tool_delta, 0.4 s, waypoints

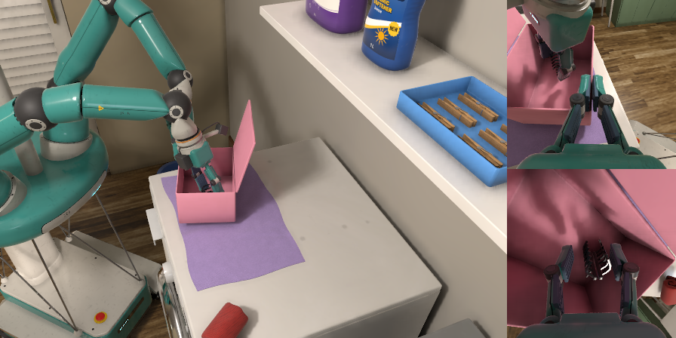R -107 739 790, 29 95 -13, 69 -30 -66, 51. L -190 690 869, 7 40 -91, -100 -1 -8, 2. Camera 1665, 0 65 76, 100 0 0

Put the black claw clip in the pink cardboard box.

R501503489501500501500 L501500500500500501498
